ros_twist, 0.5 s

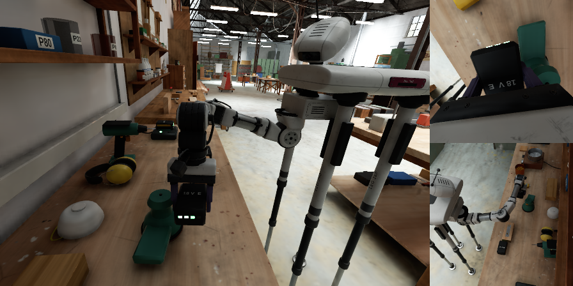R 671 399 132, 1 13 -99, 99 -12 -1, 72. Camera 678 800 465, -13 -92 -37, -99 12 5

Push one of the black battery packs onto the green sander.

twist: {linear: {x: 0.010, y: 0.025, z: -0.026}, angular: {x: 0.01, y: 0.00, z: -0.02}}
gripper: {position: 0.062}
